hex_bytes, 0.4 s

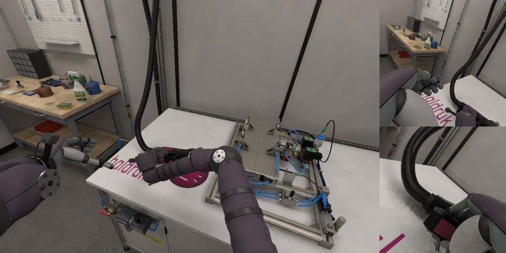R -174 722 721, 5 96 29, 17 -29 94, 0, tips 16 44 136, 24 50 139, 5 42 137, -12 44 136, -27 58 121. L -271 364 400, 57 60 56, 69 3 -72, 114, tips 15 24 137, 21 -109 141, 4 -109 141, -13 -110 136, -28 -111 118. Camera 757, 0 55 83, 100 0 0

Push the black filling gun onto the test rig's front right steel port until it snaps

797A0A3E2800800800FFF8008008007FA7E47F88027E780580E7C47DB8008008007FF8057FB800800800000800800800800800800800800800800800800800800800
